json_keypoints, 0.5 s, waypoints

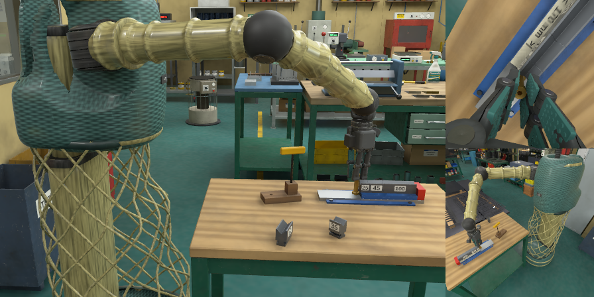R 838 -43 86, 0 0 -100, 45 -90 0, 13. Base. Camera 632 -1389 563, -16 94 -29, 99 17 -1
{"arm": {"points": [838.1, -42.6, 205.8, 830.8, -27.8, 85.8, 845.4, -57.3, 85.8]}, "base": [0.0, 0.0, 0.000]}

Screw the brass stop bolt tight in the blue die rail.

{"arm": {"points": [838.5, -42.0, 205.6, 835.3, -32.4, 85.7, 841.4, -51.5, 85.6]}, "base": [0.2, 0.0, -0.001]}
